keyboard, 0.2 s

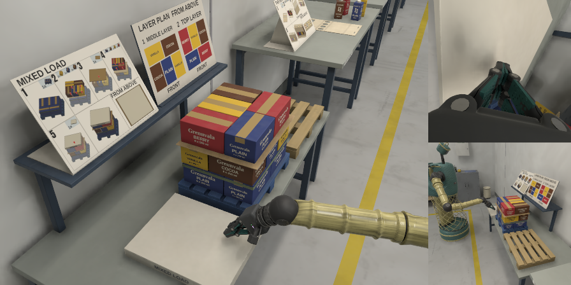R 52 949 883, -62 70 34, -62 -71 33, 0. Base. Camera 1040, 0 56 83, 100 0 0

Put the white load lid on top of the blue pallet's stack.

> d22 r10 s24 i4 j7
